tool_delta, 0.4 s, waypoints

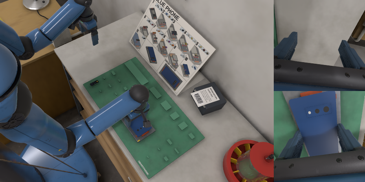R 55 1026 453, 0 100 -1, -82 -1 -58, 76. L -181 937 854, 1 100 1, -63 0 78, 94. Base. Camera 1069, 5 86 50, 100 -6 0

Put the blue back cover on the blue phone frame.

R500500499500500500515 L500500500 B500500500
